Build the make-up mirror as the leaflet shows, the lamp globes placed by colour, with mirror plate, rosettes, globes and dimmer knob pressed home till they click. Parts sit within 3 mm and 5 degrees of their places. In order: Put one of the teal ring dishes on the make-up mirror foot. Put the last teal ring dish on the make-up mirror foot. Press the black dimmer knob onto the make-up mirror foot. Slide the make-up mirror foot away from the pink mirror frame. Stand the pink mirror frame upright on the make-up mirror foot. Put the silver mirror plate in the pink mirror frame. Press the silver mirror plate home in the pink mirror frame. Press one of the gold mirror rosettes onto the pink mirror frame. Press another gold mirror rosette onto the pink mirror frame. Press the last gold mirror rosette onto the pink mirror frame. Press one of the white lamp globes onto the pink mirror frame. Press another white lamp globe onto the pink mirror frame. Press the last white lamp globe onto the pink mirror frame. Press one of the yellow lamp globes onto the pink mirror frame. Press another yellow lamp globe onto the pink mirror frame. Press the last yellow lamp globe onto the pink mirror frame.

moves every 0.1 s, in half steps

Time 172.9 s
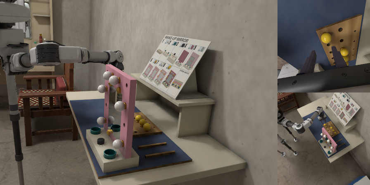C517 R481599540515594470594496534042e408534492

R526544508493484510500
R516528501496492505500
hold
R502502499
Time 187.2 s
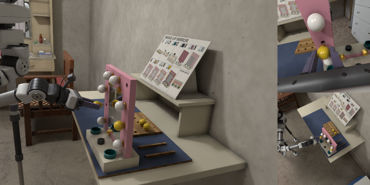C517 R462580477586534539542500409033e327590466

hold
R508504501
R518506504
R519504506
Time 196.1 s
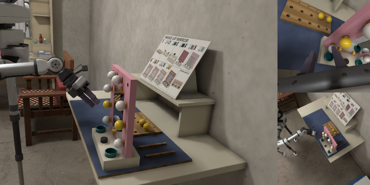C517 R459585494571570502557444439042e333551461

R577510560443470530500
R596510555447468532500
R604514549449466536500
R607518542450464537500
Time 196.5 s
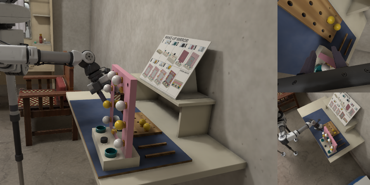C517 R478588505554583485580444479042e368532468

R603522538454464539500
R599530528457462542500
R594536519461462544500
R584544512466464545500
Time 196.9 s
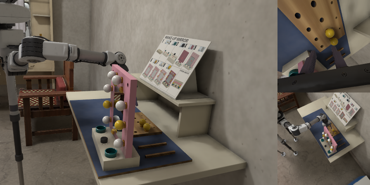C517 R499594511533589470594471517042e400530486

R570548507473468540500
R553548500481476532500
R534542495487484520500
R515530494493492510500
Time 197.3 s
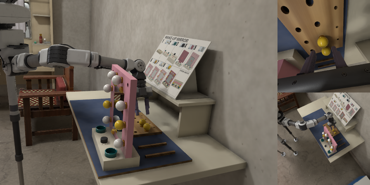C517 R511602512518590461593498537042e417538502

R505516496498496504500
hold
R500502497
hold
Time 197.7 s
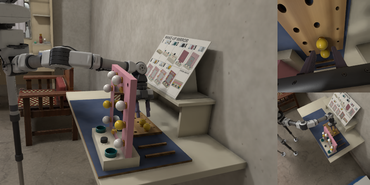C517 R511604511517590460592500539042e418539503

hold
R499520498
R499538498
R498542497
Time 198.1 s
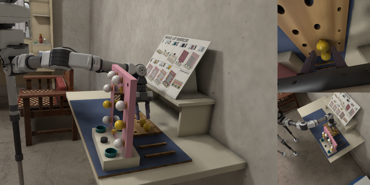C517 R511608511517590460592500539042e418541503

R499532498500500500483
R500516497
R500506500
hold
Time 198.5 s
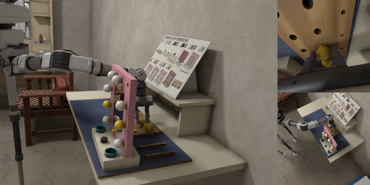C517 R511612511517590460592500539037e418543502

hold
hold
R500496500
R500476500
R497454500502504496500
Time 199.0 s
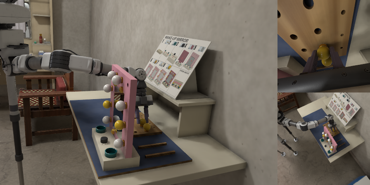C517 R511611511517590460592500539033e418542502

R479432498509514486500
R456422495515526476500
R430422493520532470500e420444423
R411432494522534469500e404470409
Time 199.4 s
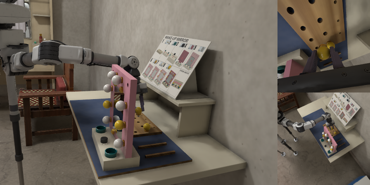C517 R503596510525590465596482523033e407532492

R401444492524534469500e394486409
R398454487525534474500e387488420
R397456472525532476500e383488431
R400458457524532479500e376492438
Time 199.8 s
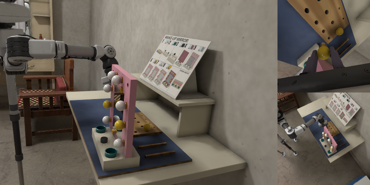C517 R481584507537589473592461496033e383528475

R406462441523530480500
R413464428522528483500
R420464417521528484500
R429464408522526486500
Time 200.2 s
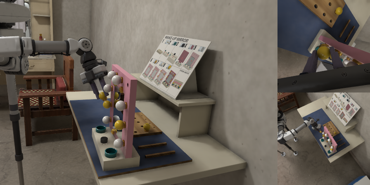C517 R463576493544587478582451470033e356529465

R443462400524526485500
R456460395525526484500
R478458394530526477500
R500454393537524472500
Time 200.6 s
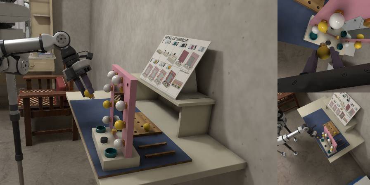C517 R453568471552584486567450446033e336537463

R522454393543522470500
R540454397547522470500
R558452407550520470500
R567450412552516469500
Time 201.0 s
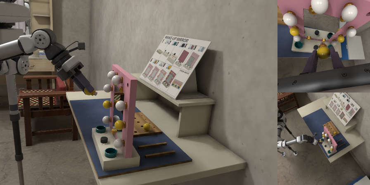C517 R461557450568573504547460421033e338549460

R576450418554512469500
R580454423557512472500
R577462440553508478500
R570470460544506482500
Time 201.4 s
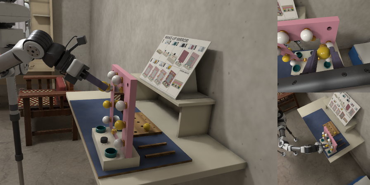C517 R476548434582552524535488407033e357555461

R555482484529504488500
R538492501515502494500
R522496506506500498500
hold
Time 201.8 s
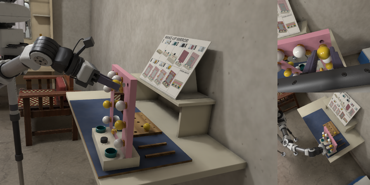C517 R484546432585544530533500406033e367555463

R501498502500500500500
hold
R500502500
R505504504
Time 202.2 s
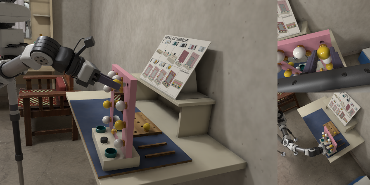C517 R485546432585544530533500406033e367555463

R512506506
R515506506
R516504505
R514502505
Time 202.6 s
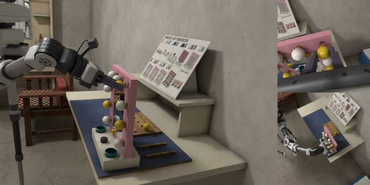C517 R488546433585544530533500406033e369555463

R514502505
R514502505
R515500506
R515500506
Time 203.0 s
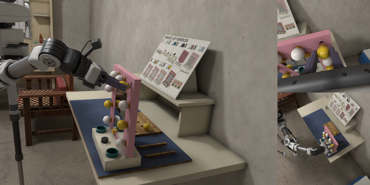C517 R490547433585544530533500406033e371554464

R514500505
hold
hold
R492500499
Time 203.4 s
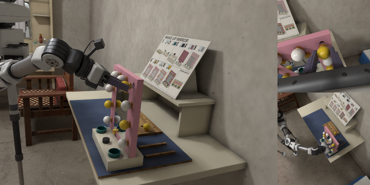C517 R491547434585544530533500406033e373554464

R485500496
R486500495
hold
hold
